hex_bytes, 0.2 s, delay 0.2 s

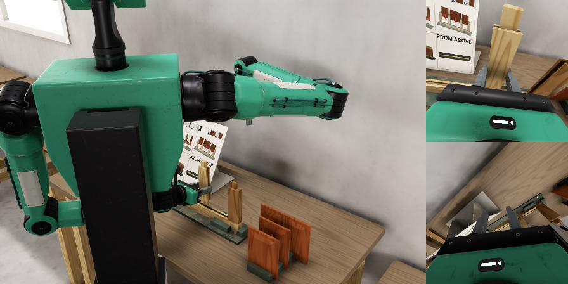R 106 675 1494, 0 100 -1, 35 -1 -94, 42. L -60 854 1300, 65 26 72, 74 0 -67, 39. Base. Camera 1775, -1 46 89, 100 3 0

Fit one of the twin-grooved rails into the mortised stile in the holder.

8008008008008008009EC7CF7F681681C8217FABBD800800800
